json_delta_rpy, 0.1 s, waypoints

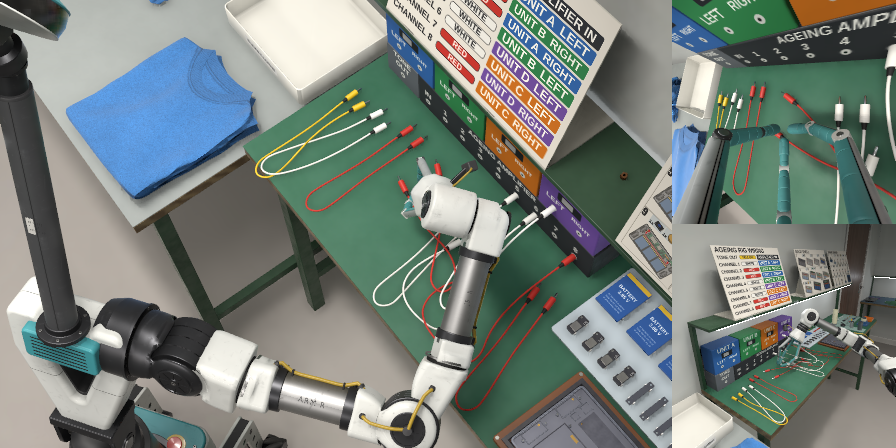R 596 -473 58, 52 31 -79, -66 -44 -61, 14, tips 0 -13 200, 11 6 200, -11 7 199. Base. Camera -341 -785 1829, 41 22 -89, 33 -94 -9

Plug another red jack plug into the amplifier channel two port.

{"arm": {"position": {"x": 5.1, "y": -30.0, "z": -10.0}, "rotation": {"roll": 7.1, "pitch": -8.7, "yaw": -4.4}, "thumb": {"thumb_x": 0.0, "thumb_y": 0.1, "thumb_z": 0.2}, "index": {"index_x": 0.3, "index_y": 0.1, "index_z": 0.1}, "middle": {"middle_x": -0.2, "middle_y": 0.3, "middle_z": 0.1}}, "base": {"forward": -0.1, "left": 0.4, "turn_left": 0.0}}
